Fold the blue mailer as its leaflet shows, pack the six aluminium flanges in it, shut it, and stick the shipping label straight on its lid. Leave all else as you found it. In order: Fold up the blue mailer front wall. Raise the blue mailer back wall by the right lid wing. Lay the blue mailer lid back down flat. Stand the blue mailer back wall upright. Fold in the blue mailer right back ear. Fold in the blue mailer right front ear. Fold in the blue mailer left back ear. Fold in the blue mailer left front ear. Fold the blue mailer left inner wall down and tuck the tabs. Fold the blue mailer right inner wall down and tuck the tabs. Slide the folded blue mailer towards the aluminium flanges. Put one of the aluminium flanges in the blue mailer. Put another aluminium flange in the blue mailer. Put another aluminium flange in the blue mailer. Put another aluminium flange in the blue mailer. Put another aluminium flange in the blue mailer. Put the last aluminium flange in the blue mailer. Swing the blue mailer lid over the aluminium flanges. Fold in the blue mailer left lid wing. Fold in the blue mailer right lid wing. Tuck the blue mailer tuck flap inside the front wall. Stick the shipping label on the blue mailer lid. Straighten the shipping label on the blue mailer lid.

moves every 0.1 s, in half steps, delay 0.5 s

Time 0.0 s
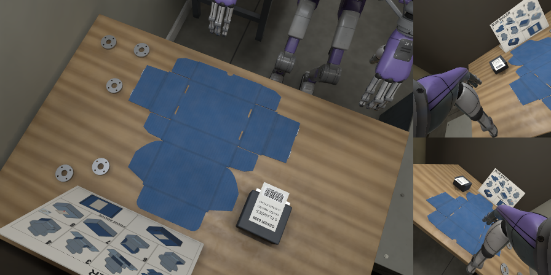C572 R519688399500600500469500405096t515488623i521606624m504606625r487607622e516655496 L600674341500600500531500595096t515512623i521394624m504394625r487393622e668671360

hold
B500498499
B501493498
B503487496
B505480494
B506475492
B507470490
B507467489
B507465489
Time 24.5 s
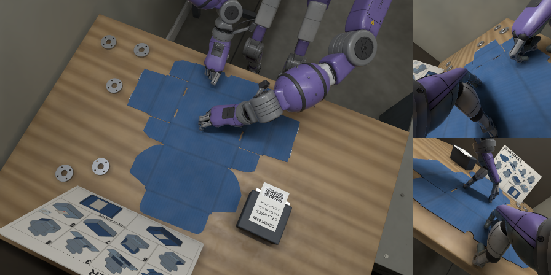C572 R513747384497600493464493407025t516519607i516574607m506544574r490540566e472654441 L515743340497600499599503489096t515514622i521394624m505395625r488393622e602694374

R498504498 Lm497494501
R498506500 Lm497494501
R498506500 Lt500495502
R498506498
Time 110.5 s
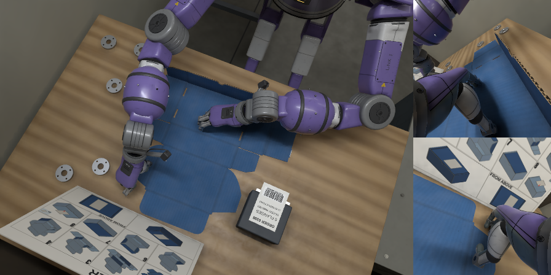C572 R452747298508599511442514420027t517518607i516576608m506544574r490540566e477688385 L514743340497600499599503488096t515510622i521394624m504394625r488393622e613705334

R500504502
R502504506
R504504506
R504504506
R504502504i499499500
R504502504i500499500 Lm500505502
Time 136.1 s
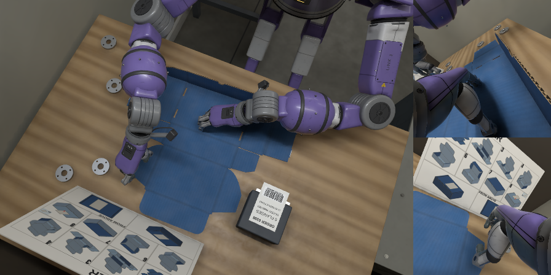C572 R454733301503600498442500418027t517518607i516576608m506544574r490540566e467689398 L514743340497600499599503488096t516510622i521394624m504394626r488393622e613705334

R498518496504502498500
hold
R498502498500500500500 Lt501498501
hold
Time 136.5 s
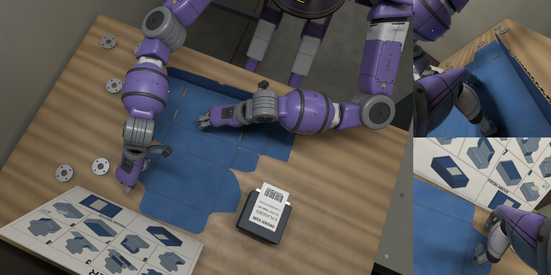C572 R453743298508599511443514419027t517518607i516576608m506544574r490540566e475689387 L514743340497600499599503488096t516510622i521394624m504394626r488393622e613705334

hold
hold
hold
hold
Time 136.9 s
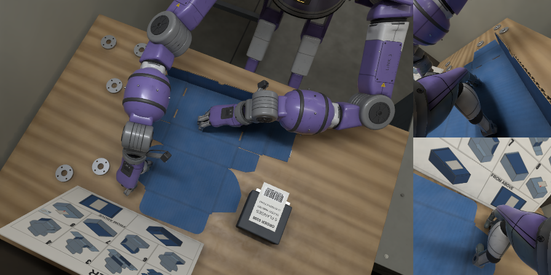C572 R453746298510599514443517420027t517518607i516576608m506544574r490540566e479688383 L514743340498600499599502488096t516510622i521394624m504394625r488393622e613705334

hold
Lm499505503
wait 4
R498506500
R500508500 Lm499505502
R500508500
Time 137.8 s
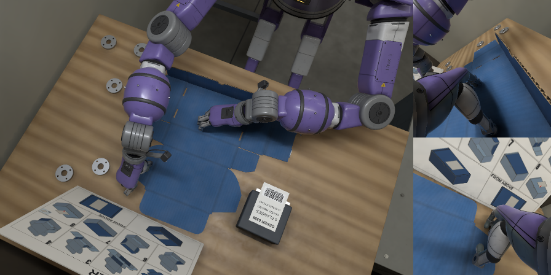C572 R453746298510599514443517420027t517518607i516576608m506544574r490540566e479688384 L514743340497600499599503488096t516510623i521394624m504394625r488393622e613705334

R500508498
R498508498
R498508498 Lm499505501
R500502498i500501500
hold
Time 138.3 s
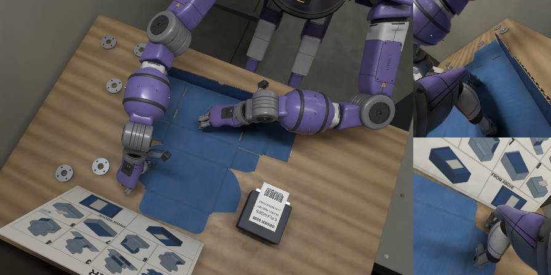C572 R453746298510599513443517420027t517518607i516576608m506544574r490540566e479689384 L514743340497600499599503488096t516510623i521394624m504394626r488393622e613705334

hold
hold
hold
hold
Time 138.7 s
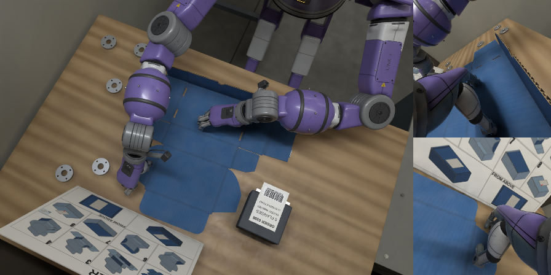C572 R453747298510599513443516420027t517518607i516575607m506544574r490540566e479689384 L514743340497600499599503488096t516510623i521394624m504394625r488393622e613705334

hold
Lm500505502
hold
Lm500505503
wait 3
R500502500
R502502502
R502502504
R500502504
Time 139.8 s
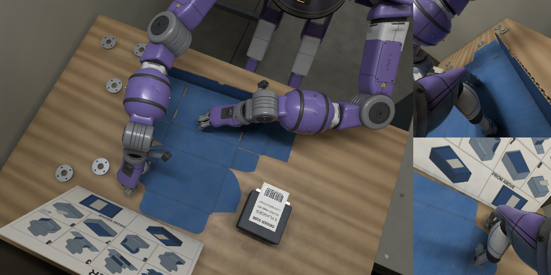C572 R453747298510599514443517420027t517518607i516576607m506544574r490540566e479689384 L514743340497600499599503488096t516510623i521394624m504394626r488393622e613705334

R500502504
R502502504 Lm499505501
R502502502
R502502502
R502502502
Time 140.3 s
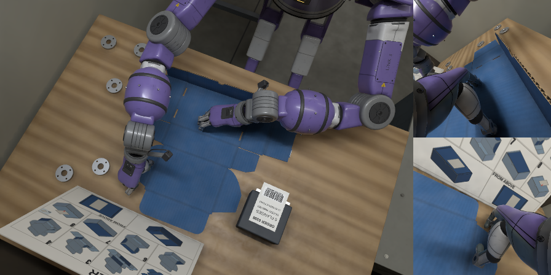C572 R454747298510599514443517420027t517518607i516576607m506544574r490540566e478690385 L514743340497600499599503488096t516510623i521394624m504394626r488393622e613705334

R502502504
R502504504
R504504504
R504504504i500498500 Lm499504502
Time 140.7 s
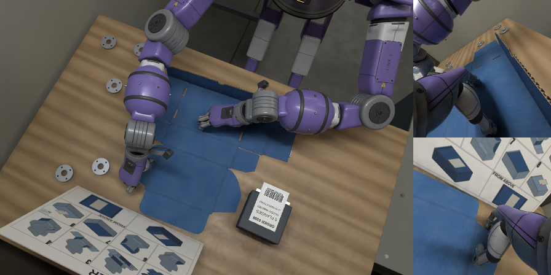C572 R454747299510599513443517420027t517518607i516576607m506544574r490540566e477690386 L514743340497600499599502488096t516510623i521394624m504394625r488393622e613705334

R498504496
Ri500496500
Ri500496500
Lm499505503
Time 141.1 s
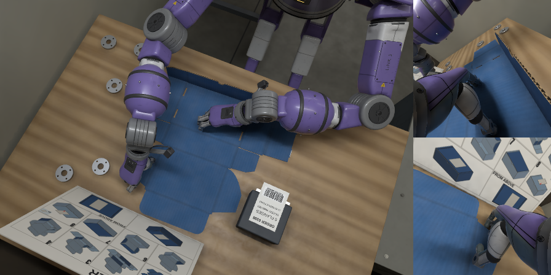C572 R455747300510599513443517420028t517518607i516578608m506544574r490540566e476691388 L514743340498600499599502488096t516510623i521394624m504394625r488393622e613705334

hold
hold
hold
Ri500497500
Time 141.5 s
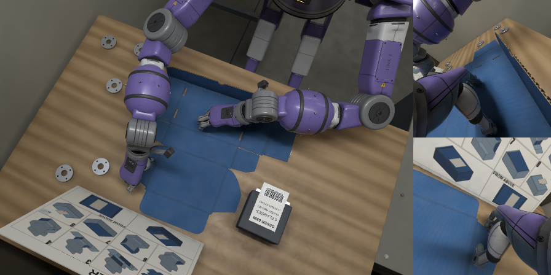C572 R455747300510599513443517420028t517518607i516577607m506544574r490540566e476691387 L514743340498600499599502488096t516510623i521394624m504393625r488393622e613705334

Lm499504502
hold
Lm499504501
hold
Ri500497499
hold
Lt502498500
Ri501496499
hold
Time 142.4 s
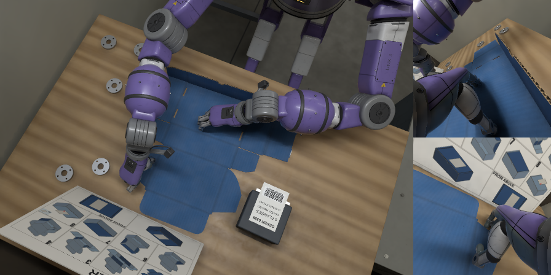C572 R455747300510599513443517420028t517518607i516577608m506544574r490540566e476691387 L514743340497600499599503488096t516510623i521394624m504394625r488393622e613705334

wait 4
Lm499505502
hold
hold
Ri500496500
hold
Lm499505503
Ri500496499
hold
hold
hold
Lm499505502
hold
hold
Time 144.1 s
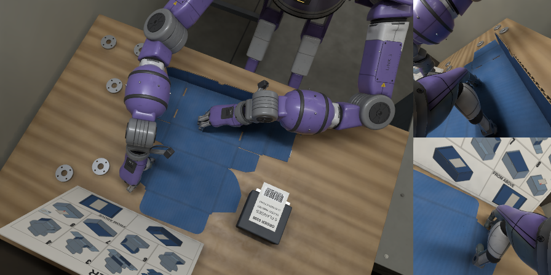C572 R455747300510599513442517420028t517518607i516577608m506544574r490540566e476691387 L514743340497600499599503488096t516510622i521394624m504393625r488393622e613705334

R500502500 Lm499505501
R500500500
R500496500
R500494500
R500492500
R500490500
R500488500 Lt501498500
R500486500
R500482500i500496498
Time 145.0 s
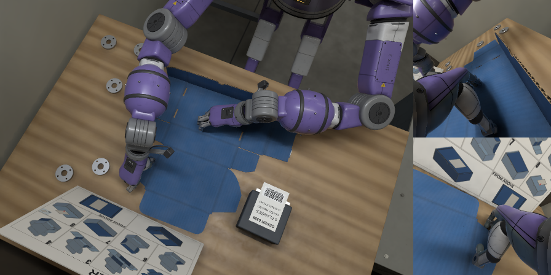C572 R455746300510599513443517420027t517518607i516577608m506544574r490540566e476690387 L514743340498600499599502488096t516510622i521394624m504393625r488393622e613705334

R500480500 Lt501498501
R500478502 Lm499505503
R500476502
R500476502
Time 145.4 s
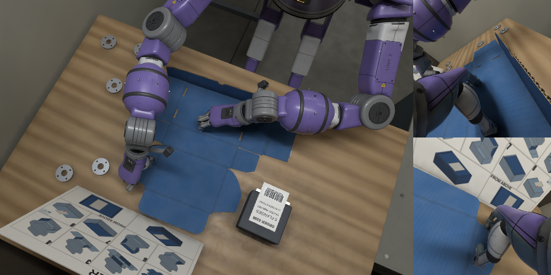C572 R455743300510599514443517420027t517518607i516577608m506544574r490540566e475690388 L514743340498600499599502488096t516510622i521394624m504393625r488393622e613705334

R500482500i500497500 Lm499505502
R500492498
R500498498
Ri500502501
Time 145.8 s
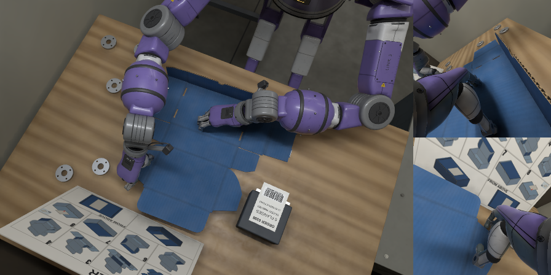C572 R455739301510599514443517420027t517518607i516576607m506544574r490540566e474688388 L514743340497600499599503488096t516510622i521394624m504394625r488393622e613705334

hold
Ri500503501
hold
hold
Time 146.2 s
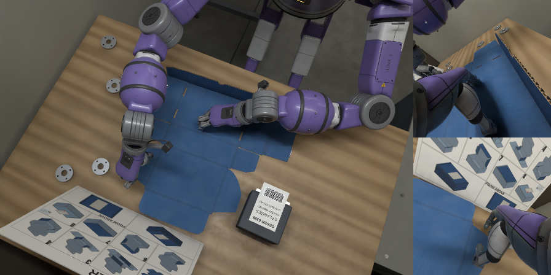C572 R455736301510599514443517420026t517518607i517573607m506544574r490540566e473687389 L514743340497600499599503488096t516510622i521394624m504394626r488393622e613705334

hold
Lt501498500
hold
hold
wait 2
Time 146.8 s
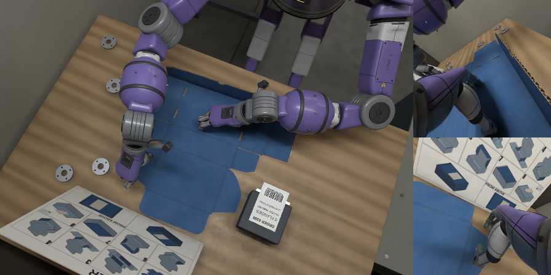C572 R455735301510599514443517420027t517518607i517576608m506544574r490540566e473687389 L514743340497600499599503488096t516510622i521394624m504394625r488393622e613705334

hold
Lm500505501
hold
hold
hold
hold
hold
hold
Lm499506503
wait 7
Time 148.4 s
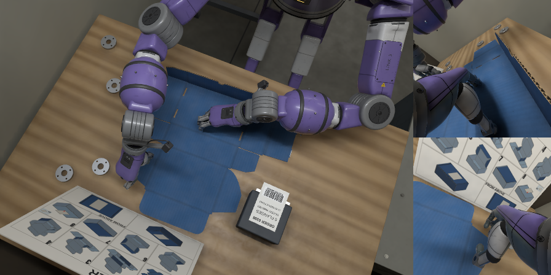C572 R455735301510599514443517420027t517518607i517576608m506544574r490540566e473687389 L514743340498600499599502488096t516510622i521394624m504393625r488393622e613705334

hold
Lm499506502
R498504498 Lt500498500
R494508494
R490516488502500498500
R488526486
R488536486502500498500
R492538490
R496534496
R498526500
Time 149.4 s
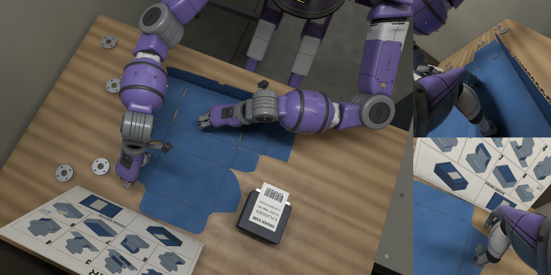C572 R455736301510599514443517420027t517518607i517576608m506544574r490540566e474687388 L514743340497600499599503488096t516510622i521394624m504393625r488393622e613705334

R498520498 Lt500498501
Lm499507502
hold
Lm500506502
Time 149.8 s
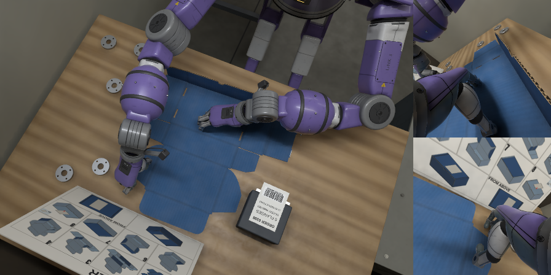C572 R453743298512598515443519420027t517518607i517576608m506544574r490540566e478687384 L514743340497600499599503488096t516510622i521394624m504393625r488393622e613705334

hold
hold
hold
hold
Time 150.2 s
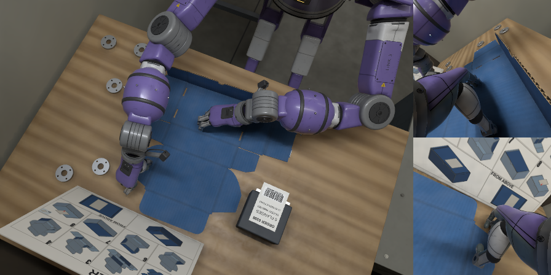C572 R453746299511598515443519420027t517518607i517576608m506544574r490540566e479689383 L514743340497600499599503488096t516511622i521394624m504394625r488393622e613705334

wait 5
R500504498
R500506496
R500508496
R498506498
R498508498
R498510498i499500500
R498502500i499501500
R498500500
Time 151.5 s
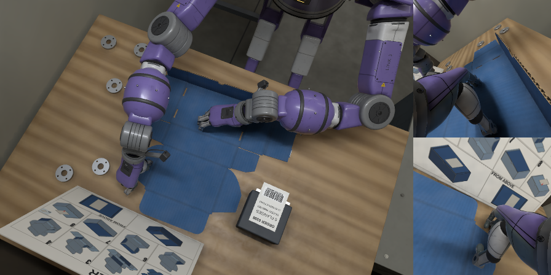C572 R453747298511598515443519420027t517518607i517576608m506544574r490540566e479689383 L514743340497600499599503489096t516510622i521394624m504394625r488393622e613705334

hold
R500502498
hold
hold
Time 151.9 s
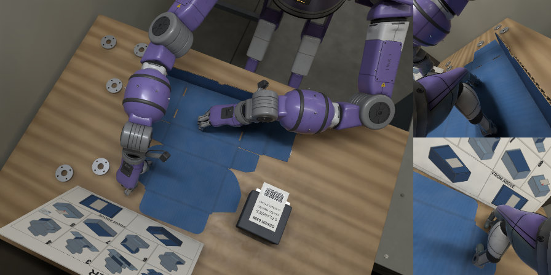C572 R453747298511598514443518420027t517518607i516575607m506544574r490540566e480689383 L514743340497600499599503489096t516510622i521394624m504394625r488393622e613705334

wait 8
R500502500
R502502502
R504502504
R504502502
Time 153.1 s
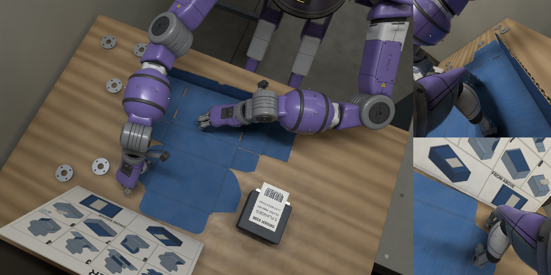C572 R453747298511598515443519420027t517518607i516576607m506544574r490540566e480689383 L514743340497600499599503489096t516510622i521394624m504394625r488393622e613705334

R502502502
R502504504
R504504504 Lm499505503
R504502504
R504502504
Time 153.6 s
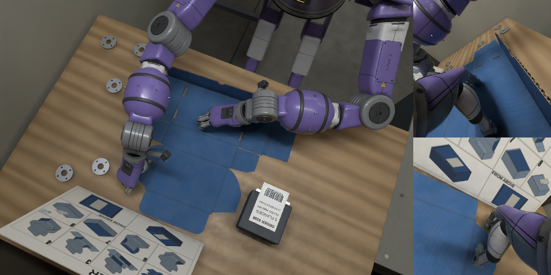C572 R454747299511598515443519420027t517518607i516576607m506544574r490540566e479690384 L514743340497600499599503489096t516510622i521394624m504394625r488393622e613705334

Ri500499500
R502504502
R502504504 Lm500505502
R498502498i500497500
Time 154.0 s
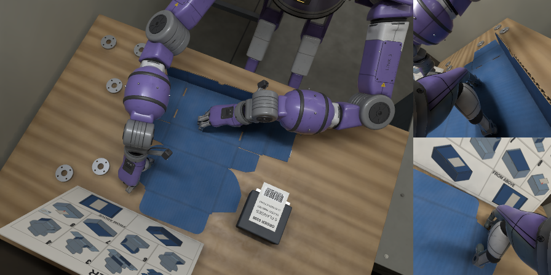C572 R454747300511598515443518420028t517518607i516577607m506544574r490540566e477690386 L514743340497600499599503489096t516510622i521394624m504394625r488393622e613705334

Ri501495500 Lm500505501
Lt499498500
Lm499505501
Rt499500500i500496500
